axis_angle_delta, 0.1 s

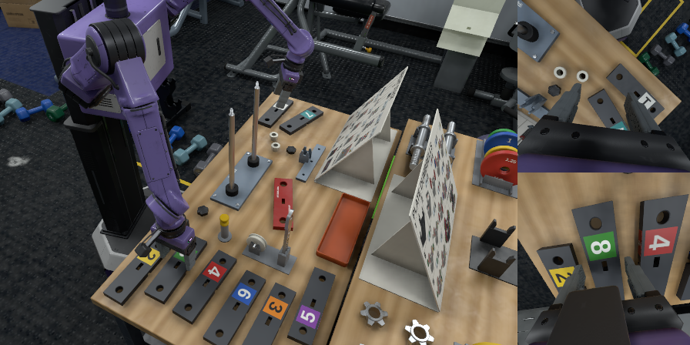R 369 -479 781, 0 0 -100, 97 -24 0, 69. L 512 170 883, -24 -7 -97, -28 96 0, 73. Base. Camera 655 -990 1631, -12 71 -69, 98 21 5

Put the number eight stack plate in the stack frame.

right position: -0.1 -0.4 -0.9; rotation: 0.01 -0.07 1.00 0.5
left position: 0.0 0.0 0.0
